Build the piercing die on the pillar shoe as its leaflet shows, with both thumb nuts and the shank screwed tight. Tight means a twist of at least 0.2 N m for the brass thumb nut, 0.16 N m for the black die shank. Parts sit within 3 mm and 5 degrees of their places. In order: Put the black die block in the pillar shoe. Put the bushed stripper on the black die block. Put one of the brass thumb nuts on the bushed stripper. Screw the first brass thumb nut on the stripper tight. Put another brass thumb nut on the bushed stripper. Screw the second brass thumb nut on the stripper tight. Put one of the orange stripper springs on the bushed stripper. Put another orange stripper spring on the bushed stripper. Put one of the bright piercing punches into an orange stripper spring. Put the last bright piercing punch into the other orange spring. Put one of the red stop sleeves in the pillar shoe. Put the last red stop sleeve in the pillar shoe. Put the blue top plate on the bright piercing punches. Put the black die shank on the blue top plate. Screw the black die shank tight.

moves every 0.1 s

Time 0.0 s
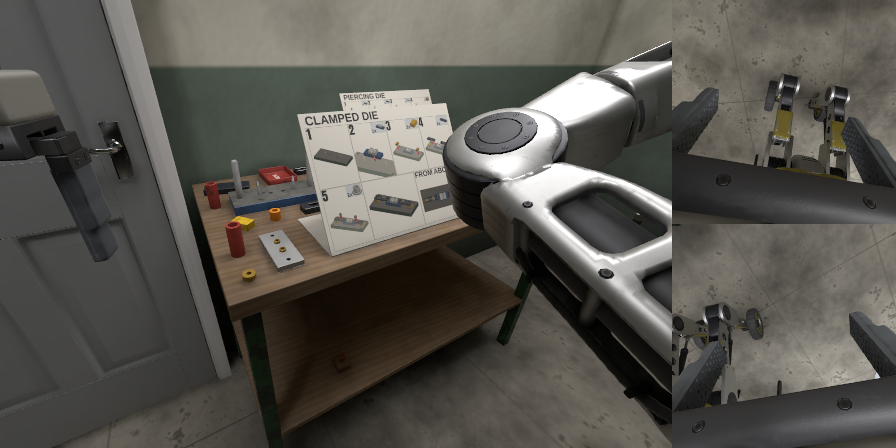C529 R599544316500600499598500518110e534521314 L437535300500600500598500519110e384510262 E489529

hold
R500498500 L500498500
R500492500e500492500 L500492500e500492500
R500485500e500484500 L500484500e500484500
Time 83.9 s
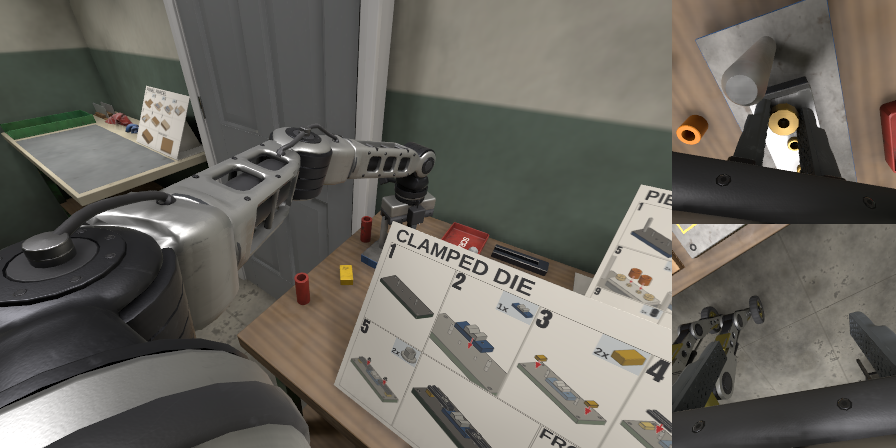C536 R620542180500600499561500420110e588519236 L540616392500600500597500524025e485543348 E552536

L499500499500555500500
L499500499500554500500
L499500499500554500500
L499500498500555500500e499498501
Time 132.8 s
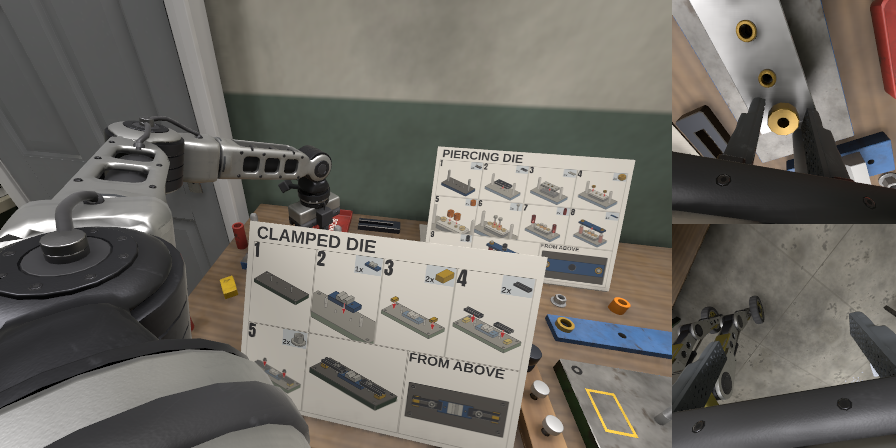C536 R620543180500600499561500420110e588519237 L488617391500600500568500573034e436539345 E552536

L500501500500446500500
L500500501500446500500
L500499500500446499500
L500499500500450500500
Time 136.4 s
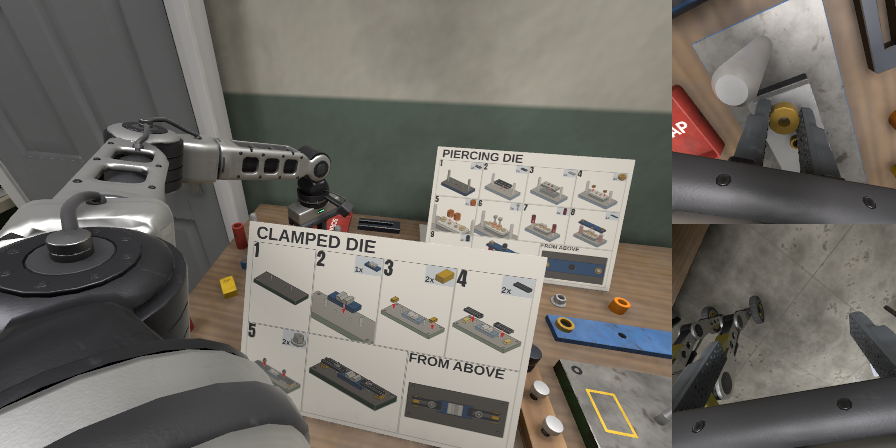C536 R620543180500600499561500420110e588519237 L487617391500600500419500442024e436540345 E552536

L501499500500555500500
L500499500500555500500
L500499500500554500500
L500500500500554500500e500496501
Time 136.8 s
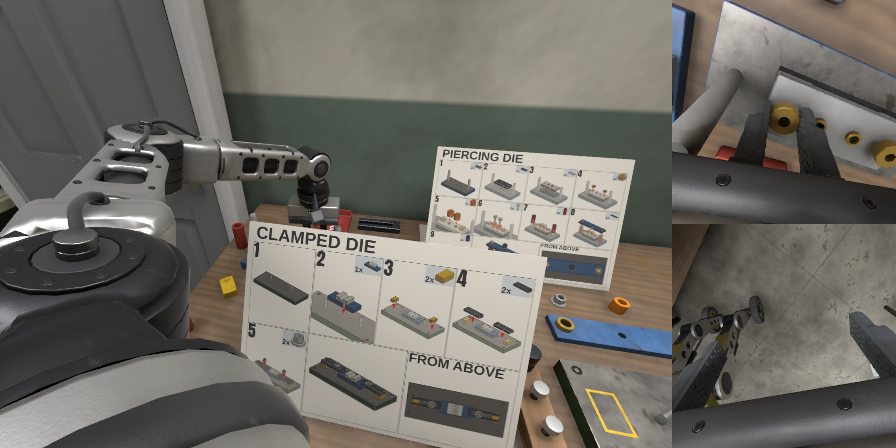C536 R620543180500600499561500420110e588519237 L487617391500600500402500518024e436540345 E552536

L500500500500551500500
L500500500500532500500
L500500500500512500500
hold
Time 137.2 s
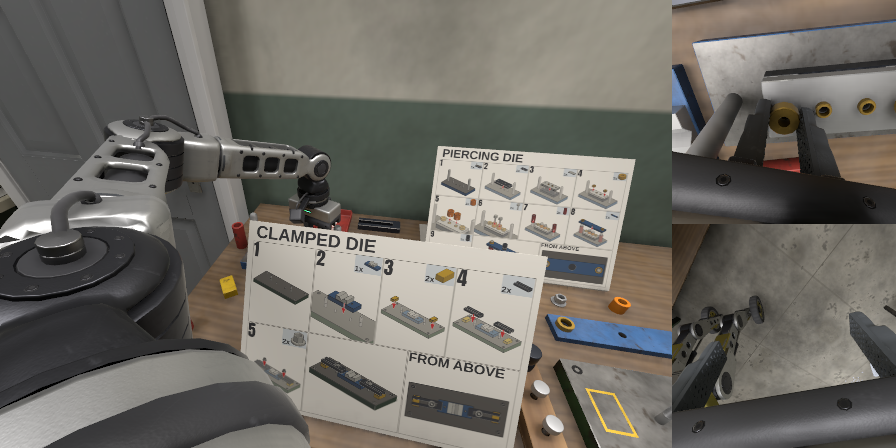C536 R620542180500600499561500420110e588519237 L487617391500600500416500554024e436539345 E552536

hold
L500500500500500500515
L500500500500496500510
L497501502501477501500
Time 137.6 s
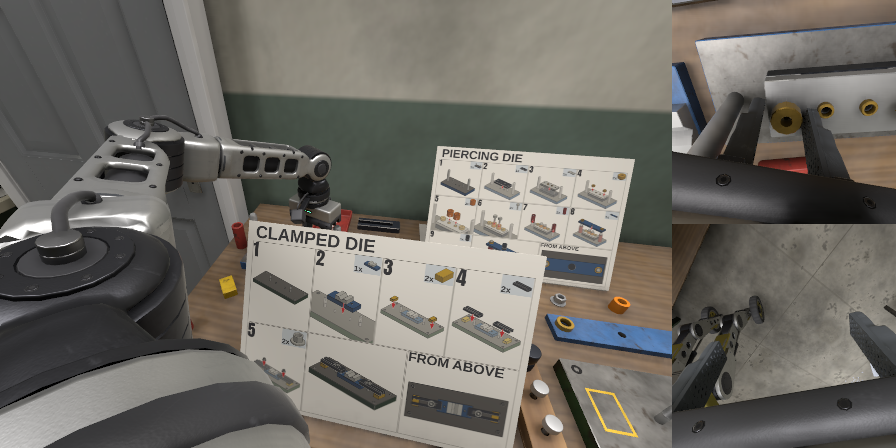C536 R620542180500600499561500420110e588519237 L488617391501600500413500549034e436539345 E552536

L499501501500457500500
L498501499499447501500
L499500500500446500500
L499501499500446500500
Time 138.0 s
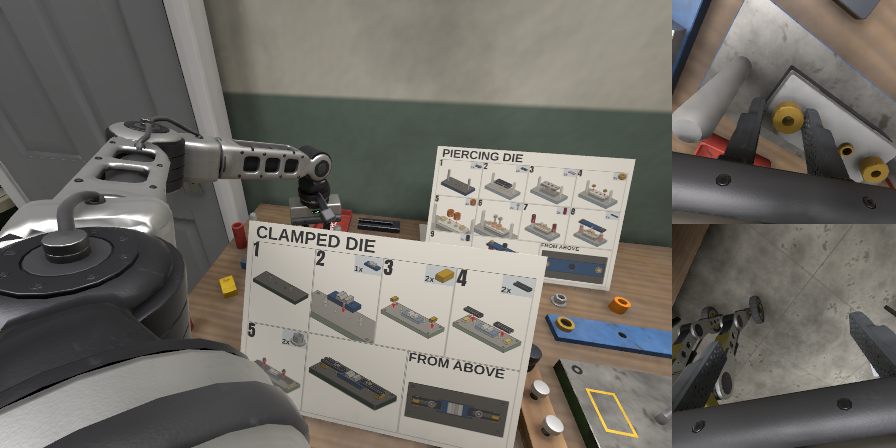C536 R620542180500600499561500420110e588519236 L487617392500600501403501476034e436539345 E552536

L498501498500445500500
L500499499500445500500
L501499500500446500500
L501500500500446500500
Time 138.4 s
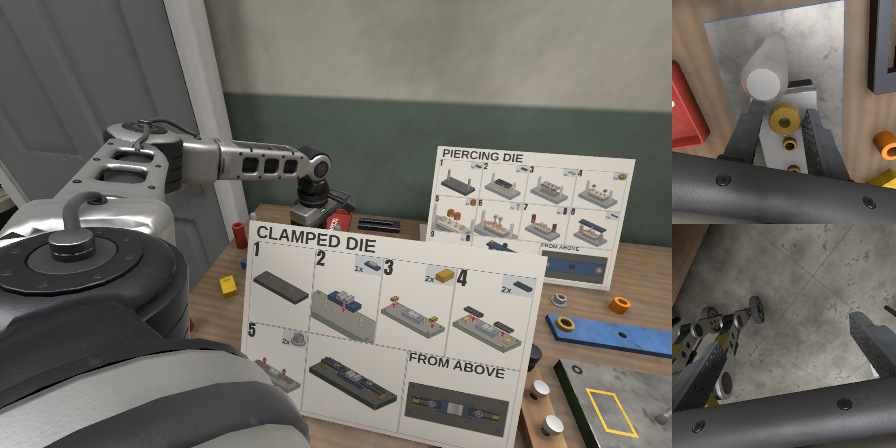C536 R620542180500600499561500420110e588519237 L487617391500600501450501413034e436540345 E552536

L501500500500446500500e501496501
L500500500499446500500
L501499500500446499500
L500500500500445500500
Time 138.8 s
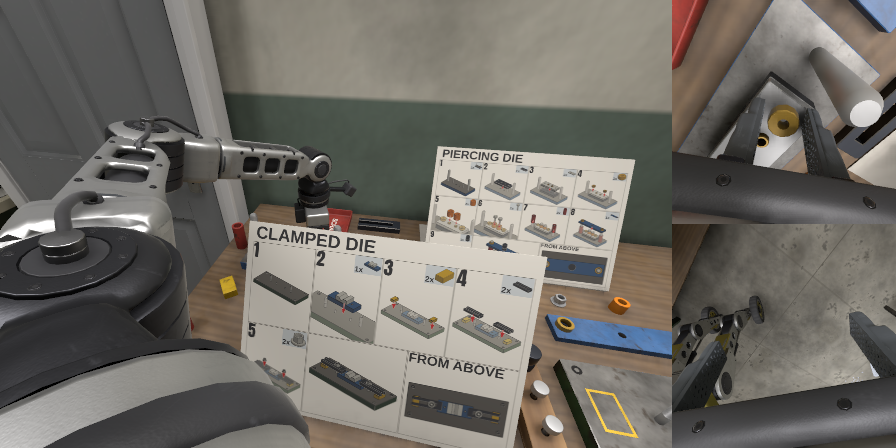C536 R620543180500600499561500420110e588519237 L487617391500600500528500404034e436539345 E552536

L500500500500445500500
L500500500500446500500
L500500501500446500500
L500500500500446500500
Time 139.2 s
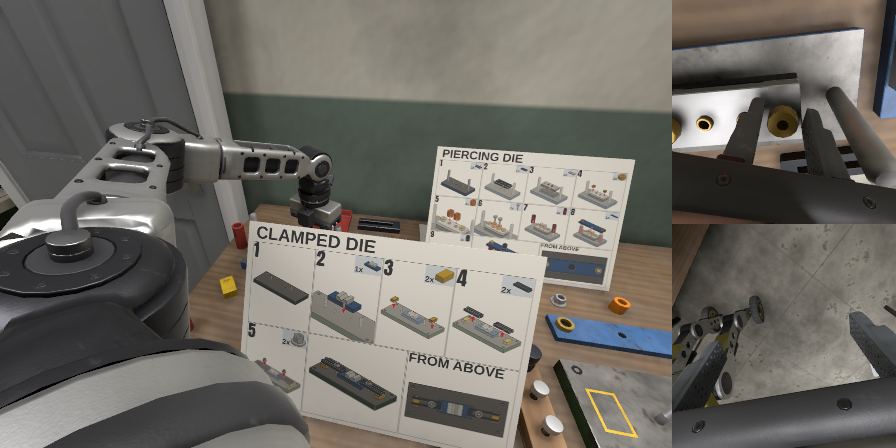C536 R620543180500600499561500420110e588519236 L488617392500600501589500454035e436540345 E552536

L500500498499446500500
L499500496500445500500
L500499500500445499500e500497501
L500501500500446500500
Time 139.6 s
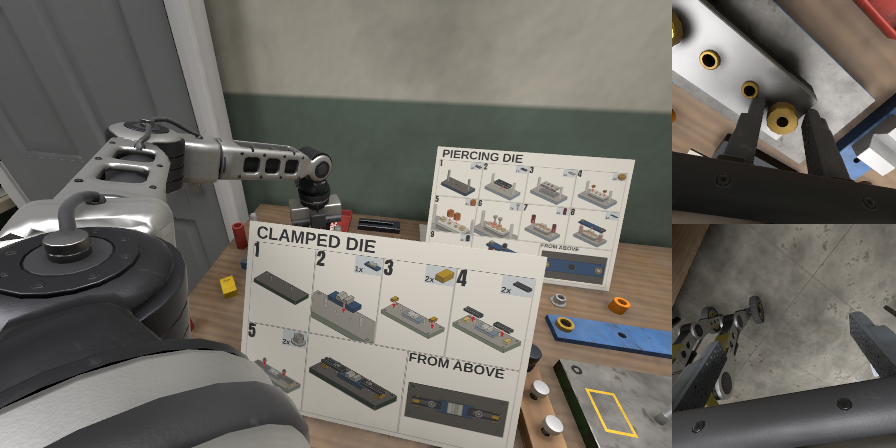C536 R620543180500600499561500420110e588519237 L488617391500600500595500532034e436540345 E552536

L500501500500446500500
L500501499500446500500
L500500500500445499500
L500499500500445500500
